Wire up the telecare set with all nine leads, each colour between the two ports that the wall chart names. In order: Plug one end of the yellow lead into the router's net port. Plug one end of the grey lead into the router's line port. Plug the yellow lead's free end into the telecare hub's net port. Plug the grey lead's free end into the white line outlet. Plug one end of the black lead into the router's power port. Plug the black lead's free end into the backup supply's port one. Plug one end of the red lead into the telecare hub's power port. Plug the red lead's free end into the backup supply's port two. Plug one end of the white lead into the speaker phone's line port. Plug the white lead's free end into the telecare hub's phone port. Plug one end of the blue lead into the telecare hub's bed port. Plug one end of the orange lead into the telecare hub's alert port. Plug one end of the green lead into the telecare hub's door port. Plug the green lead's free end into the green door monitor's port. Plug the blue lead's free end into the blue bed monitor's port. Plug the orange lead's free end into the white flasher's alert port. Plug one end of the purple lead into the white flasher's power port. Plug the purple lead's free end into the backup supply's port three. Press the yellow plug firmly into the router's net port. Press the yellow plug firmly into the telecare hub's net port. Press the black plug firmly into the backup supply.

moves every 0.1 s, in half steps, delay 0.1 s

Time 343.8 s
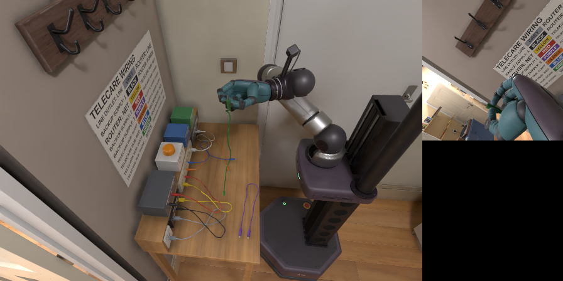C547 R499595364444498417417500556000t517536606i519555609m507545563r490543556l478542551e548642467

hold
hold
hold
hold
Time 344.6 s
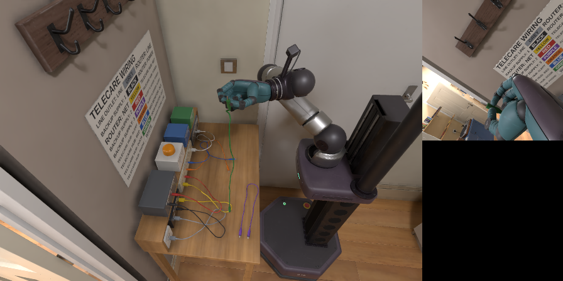C547 R499595364444498417417500556000t517536606i519555609m507545563r490543556l478542551e548642467

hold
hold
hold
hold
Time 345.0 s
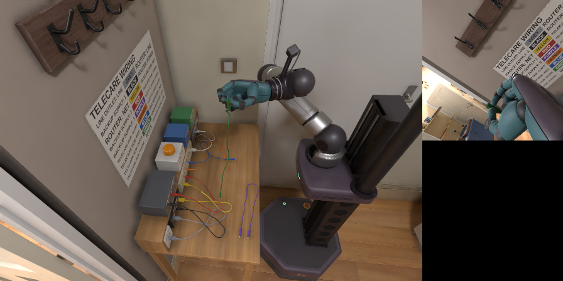C547 R499595364444498417417500556000t517536606i519555609m507545563r490543556l478542551e548642467

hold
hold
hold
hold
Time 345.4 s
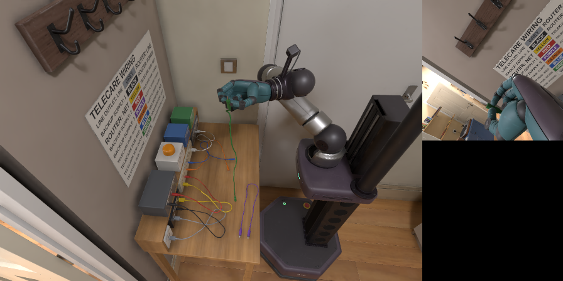C547 R499595364444498417417500556000t517536606i519555609m507545563r490543556l478542551e548642467

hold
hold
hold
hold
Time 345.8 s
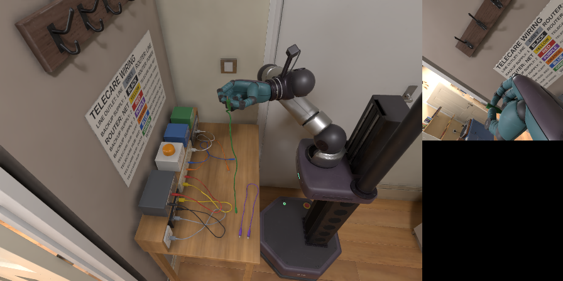C547 R499595364444498417417500556000t517536606i519555609m507545563r490543556l478542551e548642467

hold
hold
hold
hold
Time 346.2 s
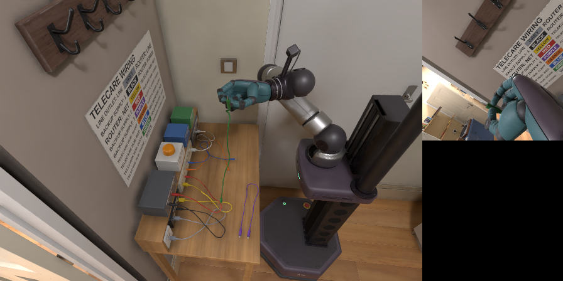C547 R499595364444498417417500556000t517536606i519555609m507545563r490543556l478542551e548642467

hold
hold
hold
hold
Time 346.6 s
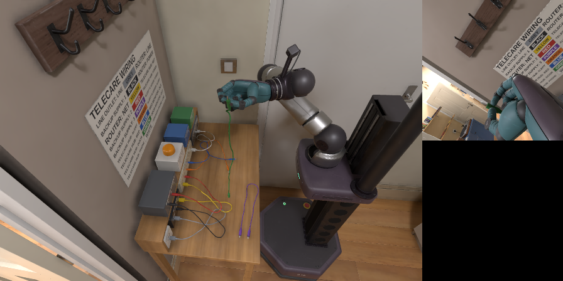C547 R499595364444498417417500556000t517536606i519555609m507545563r490543556l478542551e548642467

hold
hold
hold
Rt501505498i502493495
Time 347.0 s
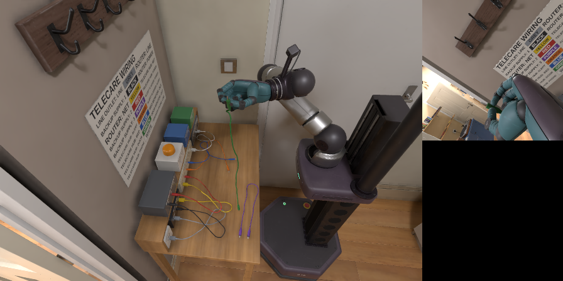C547 R499595364444498417417500556000t517536606i519555609m507545563r490543556l478542551e548642467

hold
hold
hold
hold
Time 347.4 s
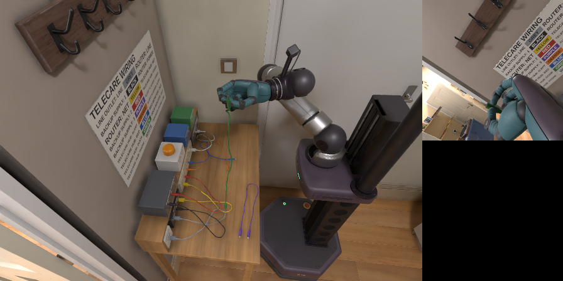C547 R499595364444498417417500556000t518536606i520555608m507545563r490543556l478542551e548642467

hold
hold
hold
hold
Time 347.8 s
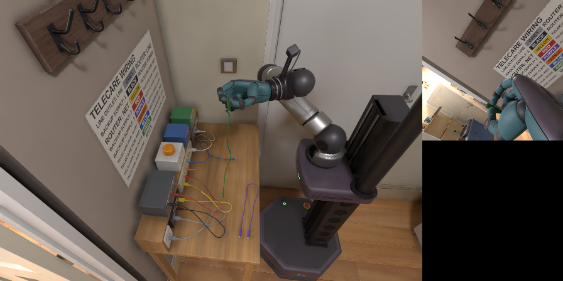C547 R499595364444498417417500556000t518536606i520555608m507545563r490543556l478542551e548642467

hold
hold
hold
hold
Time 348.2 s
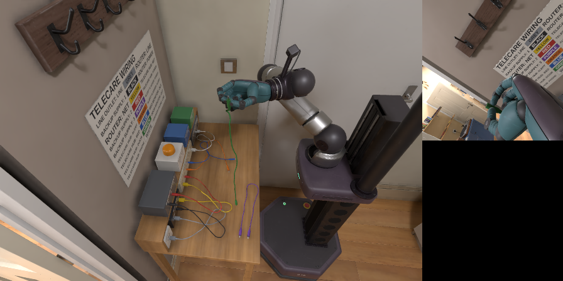C547 R499595364444498417417500556000t518536606i520555608m507545563r490543556l478542551e548642467

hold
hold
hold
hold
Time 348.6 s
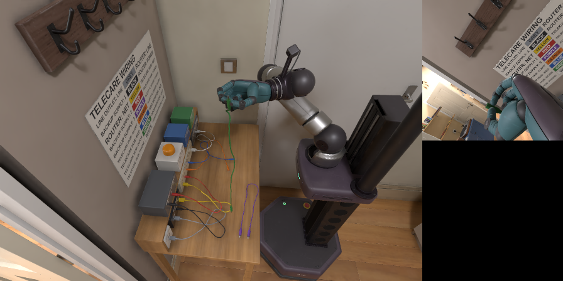C547 R499595364444498417417500556000t518536606i520555608m507545563r490543556l478542551e548642467

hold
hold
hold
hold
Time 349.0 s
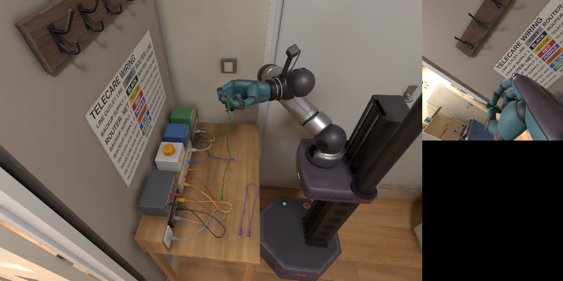C547 R499595364444498417417500556000t518536606i520555608m507545563r490543556l478542551e548642467

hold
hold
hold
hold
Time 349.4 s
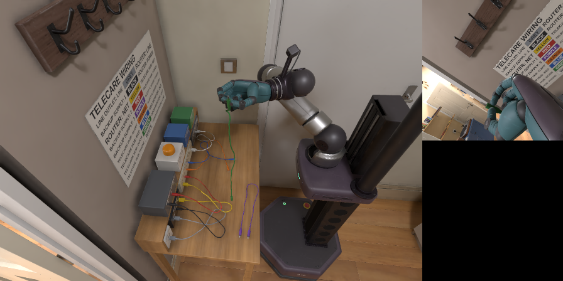C547 R499595364444498417417500556000t518536606i520555608m507545563r490543556l478542551e548642467

Rt501506497i500494497
hold
hold
hold
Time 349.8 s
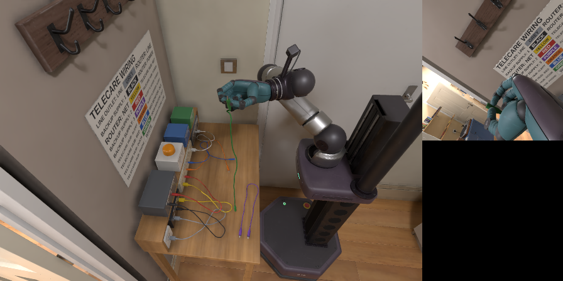C547 R499595364444498417417500556000t518536606i519555608m507545563r490543556l478542551e548642467

hold
hold
hold
hold
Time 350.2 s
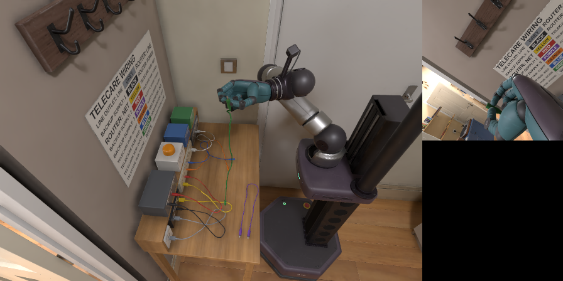C547 R499595364444498417417500556000t518536606i519555608m507545563r490543556l478542551e548642467

hold
hold
hold
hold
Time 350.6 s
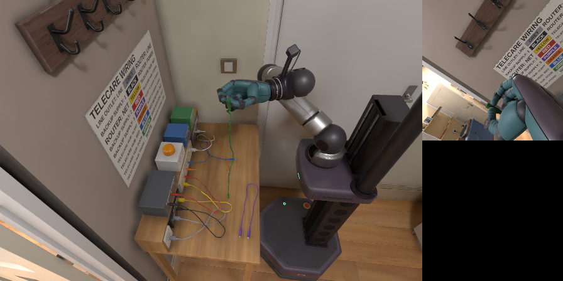C547 R499595364444498417417500556000t518536606i519555609m507545563r490543556l478542551e548642467

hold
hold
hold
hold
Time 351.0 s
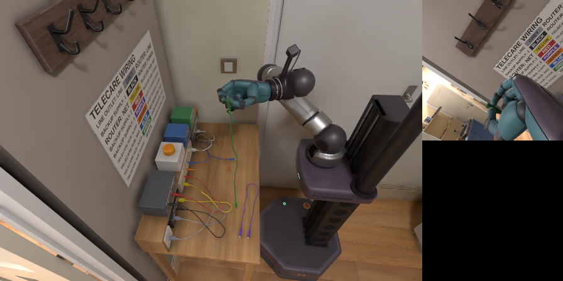C547 R499595364444498417417500556000t518536606i519555609m507545563r490543556l478542551e548642467

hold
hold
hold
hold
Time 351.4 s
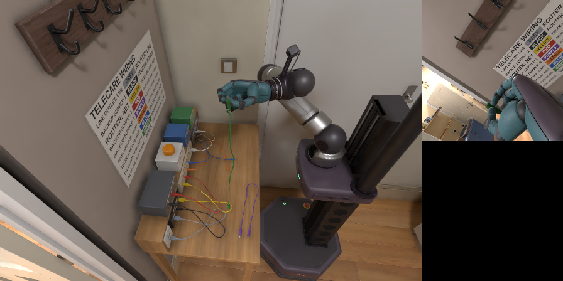C547 R499595364444498417417500556000t518536606i519555609m507545563r490543556l478542551e548642467

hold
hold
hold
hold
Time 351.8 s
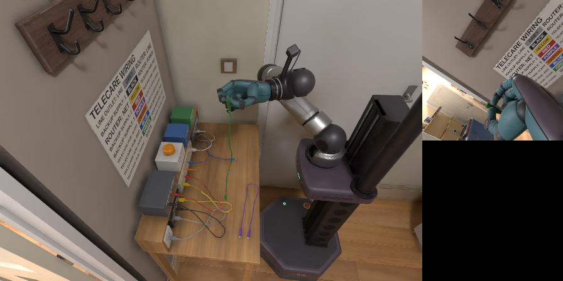C547 R499595364444498417417500556000t518536606i519555609m507545563r490543556l478542551e548642467

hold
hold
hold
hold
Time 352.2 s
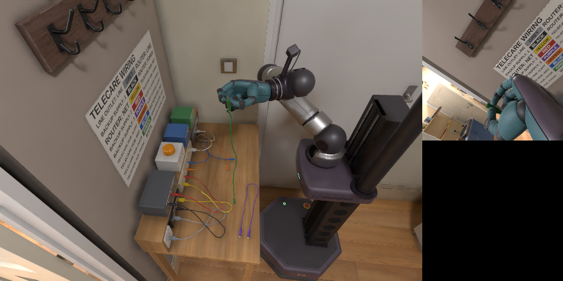C547 R499595364444498417417500556000t518536606i519555609m507545563r490543556l478542551e548642467

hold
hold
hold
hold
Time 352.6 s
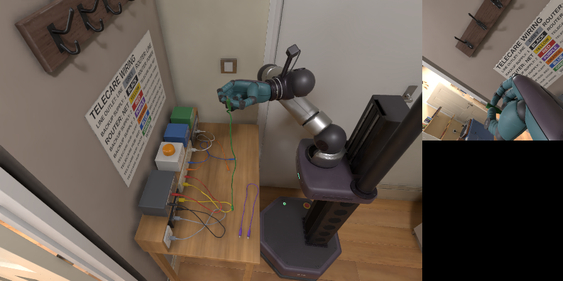C547 R499595364444498417417500556000t518536606i519555609m507545563r490543556l478542551e548642467

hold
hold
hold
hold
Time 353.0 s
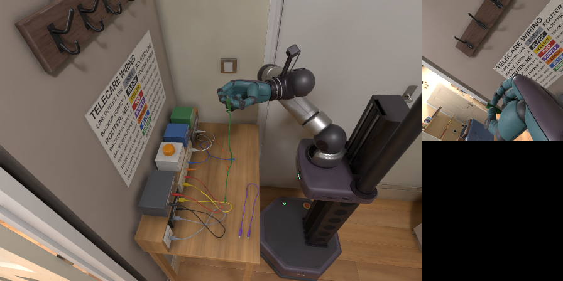C547 R499595364444498417417500556000t518536606i519555609m507545563r490543556l478542551e548642467

Rt499505497i501493496
hold
hold
hold
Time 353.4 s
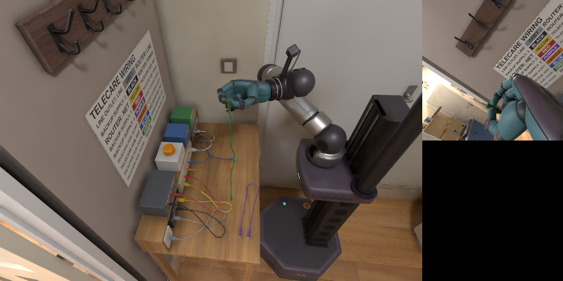C547 R499595364444498417417500556000t517535606i519555608m507545563r490543556l478542551e548642467

hold
hold
hold
hold
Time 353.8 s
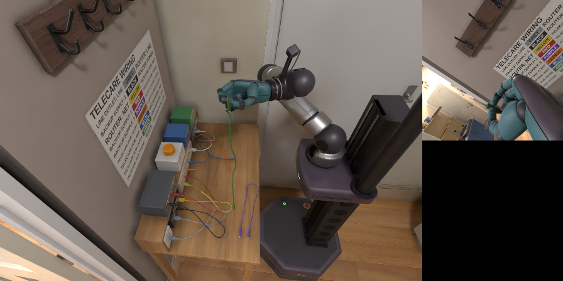C547 R499595364444498417417500556000t517535606i519555608m507545563r490543556l478542551e548642467

hold
hold
hold
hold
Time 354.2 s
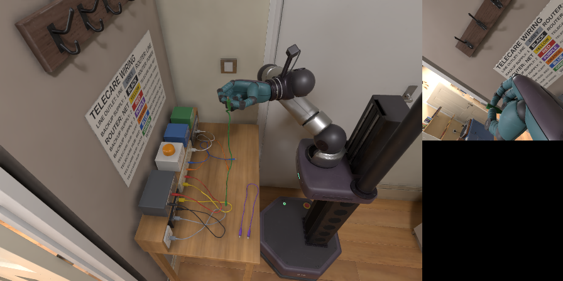C547 R499595364444498417417500556000t517535606i519555608m507545563r490543556l478542551e548642467

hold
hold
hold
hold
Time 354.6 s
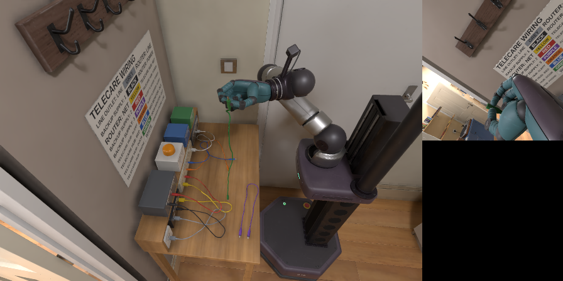C547 R499595364444498417417500556000t517535606i519555608m507545563r490543556l478542551e548642467

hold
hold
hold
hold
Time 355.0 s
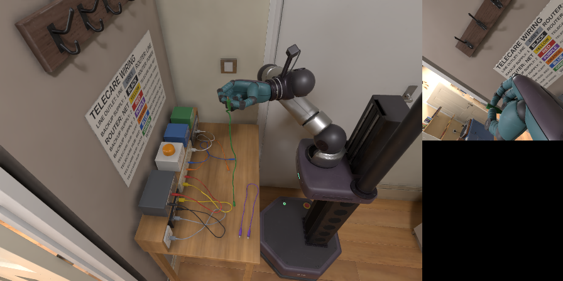C547 R499595364444498417417500556000t517535606i519555608m507545563r490543556l478542551e548642467

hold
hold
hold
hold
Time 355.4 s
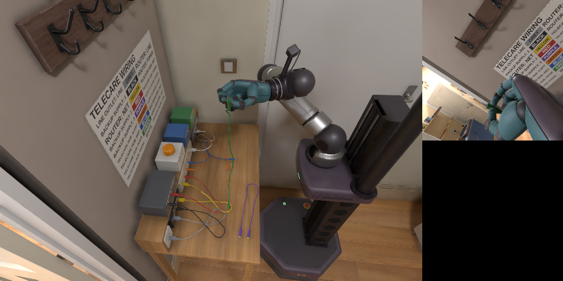C547 R499595364444498417417500556000t517535606i519555608m507545563r490543556l478542551e548642467

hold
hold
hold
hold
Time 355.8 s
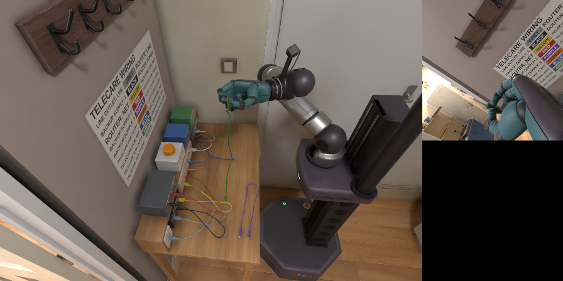C547 R499595364444498417417500556000t517535606i519555608m507545563r490543556l478542551e548642467

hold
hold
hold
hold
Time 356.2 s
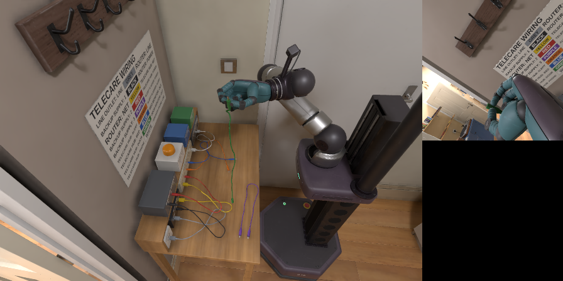C547 R499595364444498417417500556000t517535606i519555608m507545563r490543556l478542551e548642467

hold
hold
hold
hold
